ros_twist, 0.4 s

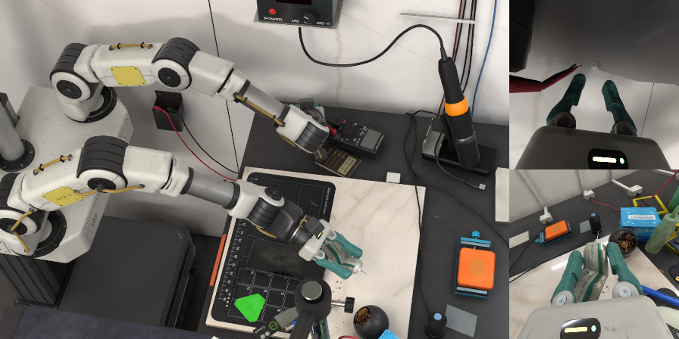R 726 -175 120, 89 -29 -34, -29 -95 6, 35. L 566 254 34, -20 79 -57, -97 -25 0, 25. Camera 812 -911 1493, -19 55 -82, 98 21 -8

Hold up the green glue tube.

right_twist: {linear: {x: 0.000, y: 0.000, z: 0.000}, angular: {x: 0.00, y: 0.00, z: 0.00}}
right_gripper: {position: 0.000}
left_twist: {linear: {x: -0.004, y: 0.013, z: -0.008}, angular: {x: 0.00, y: 0.00, z: 0.03}}
left_gripper: {position: 0.021}
